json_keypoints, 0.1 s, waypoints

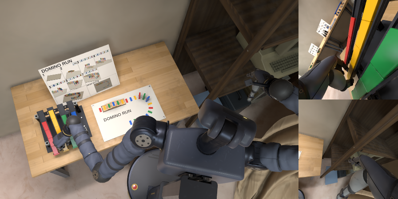R 350 -176 586, 0 0 -100, 100 0 0, 96, tips 15 -12 123, 21 106 124, 4 106 125, -13 107 122, -28 104 102. L 33 653 56, -24 -17 -96, 56 -83 0, 10, tips 15 -29 124, 15 -66 125, 7 -43 74, -10 -40 66, -21 -39 60. Base. Camera -185 245 1470, 39 -1 -92, 19 -98 9
{"right": {"points": [349.9, -175.6, 706.1, 291.9, -175.6, 586.1, 407.9, -175.6, 586.1], "thumb": [15.0, -12.1, 123.1], "index": [21.1, 105.7, 124.2], "middle": [3.9, 106.3, 125.3], "ring": [-12.5, 106.7, 121.6], "little": [-28.2, 104.4, 102.2]}, "left": {"points": [61.8, 673.5, 170.6, 41.0, 640.9, 56.0, 24.1, 666.0, 55.9], "thumb": [15.0, -29.5, 124.3], "index": [14.9, -66.0, 125.4], "middle": [6.5, -43.5, 74.3], "ring": [-9.7, -40.1, 65.8], "little": [-21.4, -39.2, 59.5]}, "base": [0.0, 0.0, 0.000]}

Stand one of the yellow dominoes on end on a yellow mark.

{"right": {"thumb": [14.9, -12.0, 123.1]}, "left": {"points": [58.2, 670.8, 178.6, 34.5, 642.4, 64.0, 23.4, 659.0, 64.0], "thumb": [15.9, -40.2, 121.0], "index": [16.9, -53.9, 121.9], "middle": [6.6, -43.5, 68.7], "ring": [-9.7, -40.1, 60.6], "little": [-20.4, -39.7, 55.8]}}
